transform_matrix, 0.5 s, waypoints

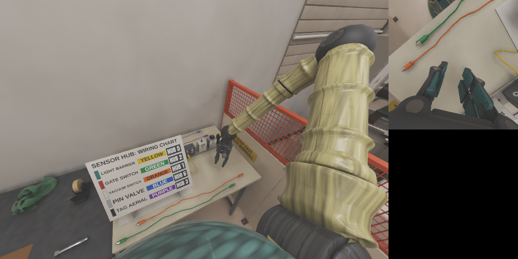R 515 -406 973, -5 11 -99, 82 58 2, 36. Base. Camera 127 -37 1680, 69 -32 -65, -42 -91 0
matrix: -0.577 0.815 -0.055 0.515 0.808 0.579 0.107 -0.406 0.119 0.017 -0.993 0.973; gripper: 0.036
base: 0.000 0.000 0.000

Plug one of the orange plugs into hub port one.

matrix: -0.005 1.000 0.007 0.413 0.980 0.004 0.200 -0.506 0.200 0.008 -0.980 0.949; gripper: 0.039
